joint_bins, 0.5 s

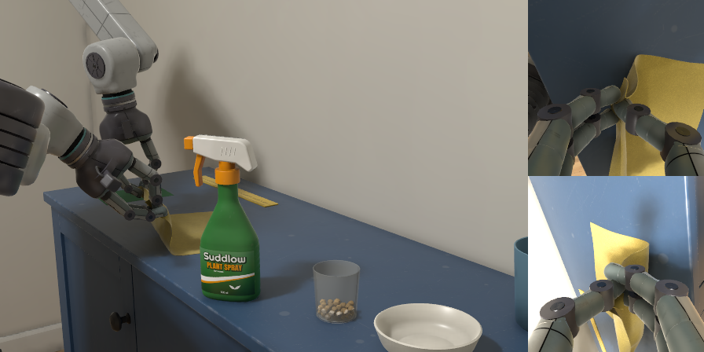R joints 80 -9 -112 108 19 -74 -79, 358 293 882, 54 49 -68, -60 -34 -72, 0, tips 0 1 143, 12 -2 145, -12 1 146. L joints 31 129 -62 137 -95 37 53, 259 459 870, 14 7 -99, 86 49 15, 0, tips 0 6 145, 12 -4 147, -12 -3 146. Torso joints 235. Camera 762 -748 1191, -21 95 -23, 98 21 -2

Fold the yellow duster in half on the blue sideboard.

116 121 136 80 144 162 125 0 128 128 128 128 128 128 128 128 128 125 102 132 109 77 125 167 0 128 128 128 128 128 128 128 128 128 128
